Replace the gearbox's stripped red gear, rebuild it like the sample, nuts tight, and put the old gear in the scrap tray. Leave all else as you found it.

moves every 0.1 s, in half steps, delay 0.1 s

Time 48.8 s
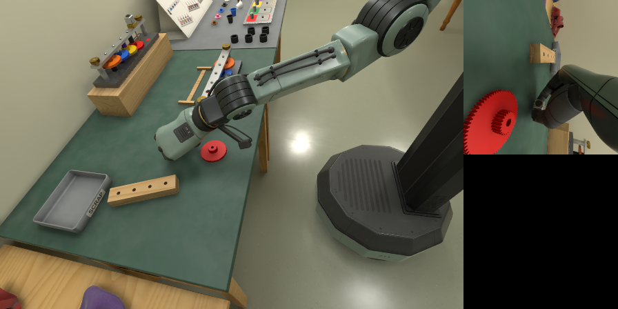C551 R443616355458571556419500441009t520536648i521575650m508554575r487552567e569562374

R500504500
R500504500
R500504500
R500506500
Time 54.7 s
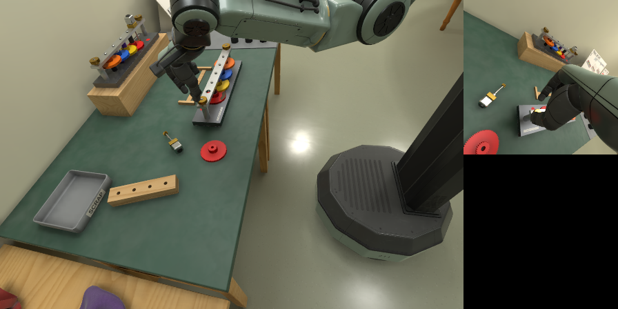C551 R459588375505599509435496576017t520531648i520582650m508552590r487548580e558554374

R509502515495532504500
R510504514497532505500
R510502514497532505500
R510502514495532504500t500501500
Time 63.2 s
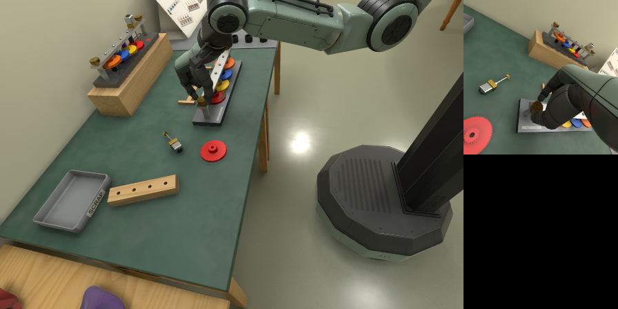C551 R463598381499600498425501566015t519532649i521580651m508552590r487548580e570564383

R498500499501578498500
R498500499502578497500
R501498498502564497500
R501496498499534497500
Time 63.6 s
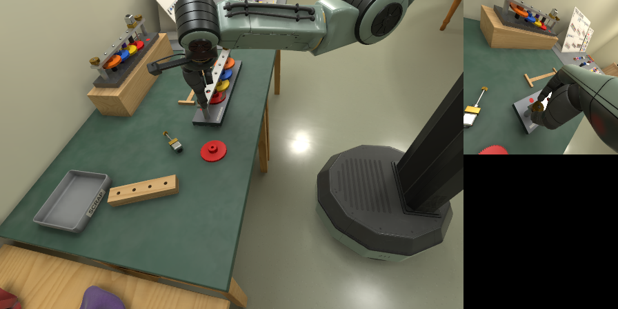C551 R463598381498600499475501597015t519532649i521580651m508552590r487548580e557553376

Rt501501499
hold
hold
hold
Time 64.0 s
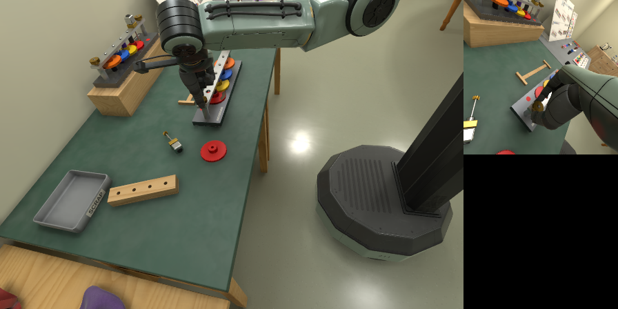C551 R463597381499600499490501599014t520533648i521580651m508552590r487548580e553549374

Rt499501501i500496500
Rt499503501i500493500
hold
Rt500502499i500496499
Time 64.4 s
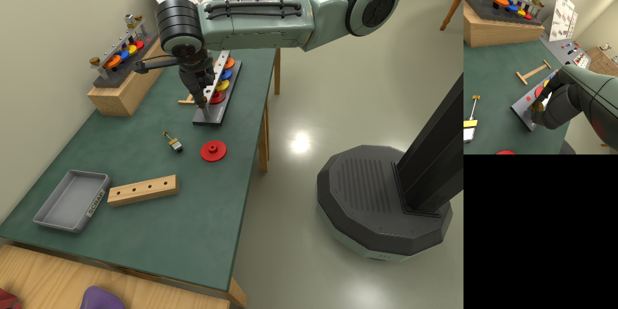C551 R463597381499600499490501599013t519533649i520578651m508552590r487548580e553549374

Rt501508498i502491497m500500498r500500498
Rt501514496i502486495m500499496r500500496
R500500500500488500500t502516496i503484495
R500498500500458500500t501516496i502484495m500500496r500500496
R502498501502436501500m500500496r500500497
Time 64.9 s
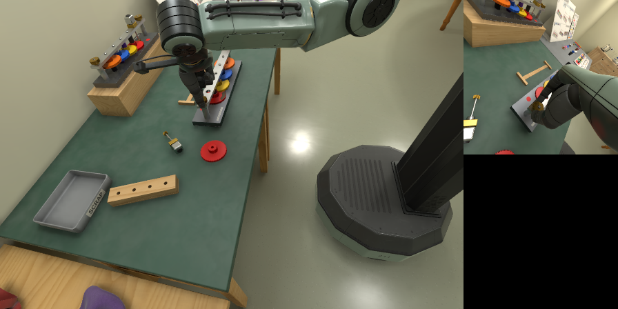C551 R463598381499600499486501599010t520535649i521576650m508552587r487548576e554550375

R502498501502428501500m500500496r500500497
R502500501500424500500m500500496r500501497
R501500503499422502500
R501500503499424502500m500500496r500501497
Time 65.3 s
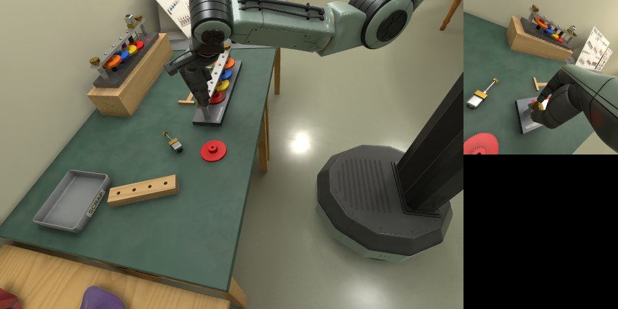C551 R463597381501600499437501578010t520535649i521576650m508552582r487549572e566561380

R502500501499428502500
R501500503499430502500m500500497r500501497
R501500503499432502500
R501500503499434502500m500501498r500501498
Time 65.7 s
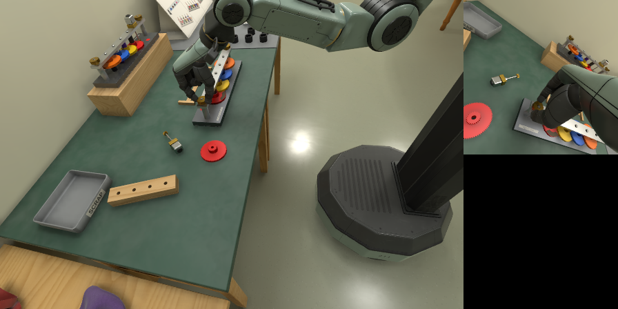C551 R463597381501600499405501532010t521535649i521575650m508552578r487550569e574567387

R501500503500434500500
R501500503500432500500
R501500503497432501500
R499500504498430499500
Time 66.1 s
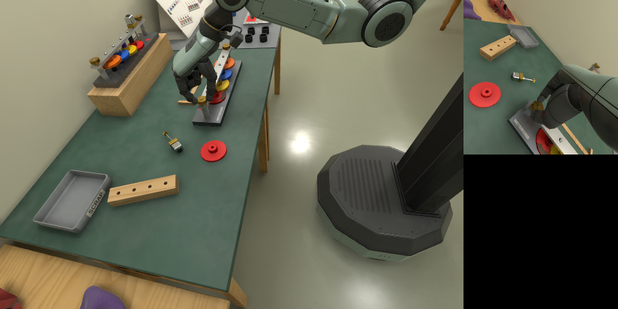C551 R463597381500600501402500480011t521535649i521575650m508553576r487551567e573567393

R499500504498430499500
R499500504498428499500
R499500504498426499500
R499500504498428499500t498515495m500501500r500501500
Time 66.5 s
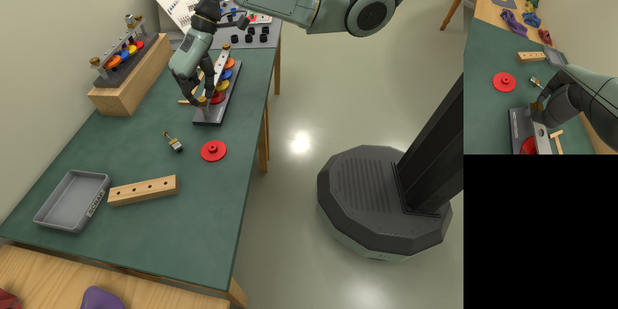C551 R463597381500600501426501432010t521535649i521576650m508553576r487551567e565561399

R498500503498430499500
R499500502499430497500
R499498502499438497500
R499498502498466499500
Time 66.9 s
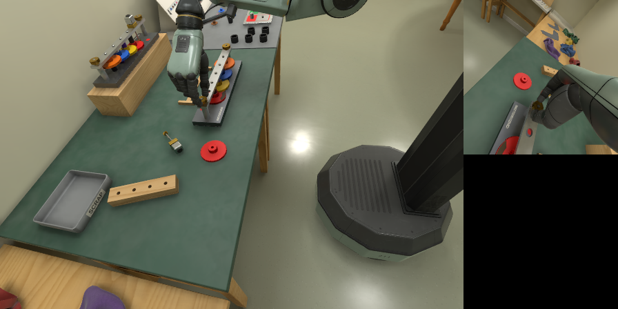C551 R463597381500600501473500404011t521535648i521576650m508554576r487552567e551550402

hold
hold
Rt499510498i502489497
Rt500502500i500497500
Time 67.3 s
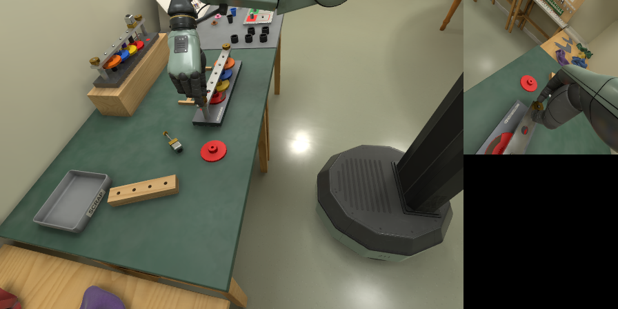C551 R463597381500600500488500401011t520535648i521576650m508554576r487552567e547545403

Rt501500500i500501500
R499500502t500499500
Ri500500499
Rt500499500i500500499
Rt500498500i500501500
hold
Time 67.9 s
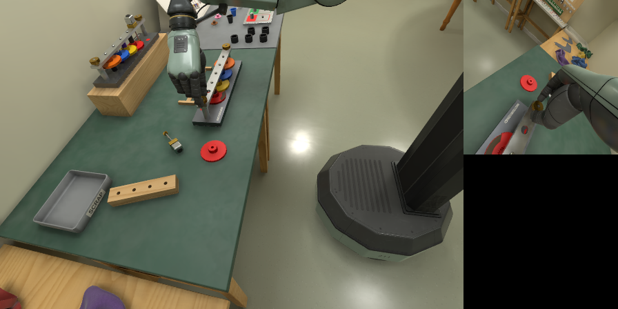C551 R463597381500600500487500401014t521533649i521579650m508554576r487552567e547545403

R500500500500508500500t500499500
R500500500500534500500t500501500i500499500
R502500501500558500500
R503500499500566500500
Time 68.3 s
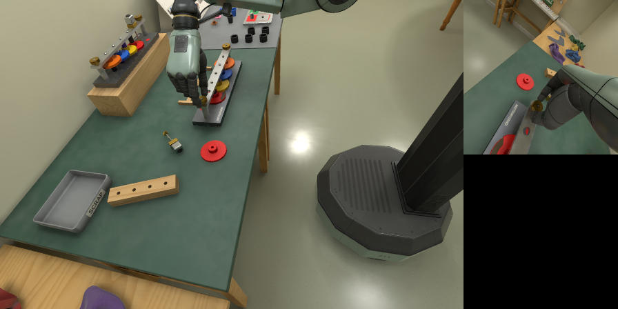C551 R462597381501600500470500405015t521532649i521579650m508554576r487552567e550549403

R501500498500570500500
R500502500502572501500
R500502500502572501500
R501500498500570500500
